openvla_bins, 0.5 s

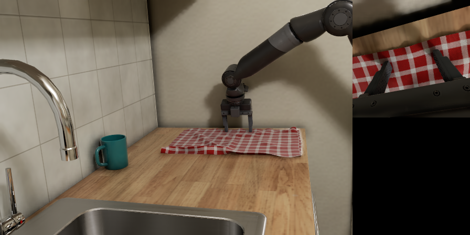R 243 43 1400, 16 86 49, 95 0 -31, 83. Camera 369, -7 -97 -21

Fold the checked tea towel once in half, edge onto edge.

159 103 116 130 128 127 204
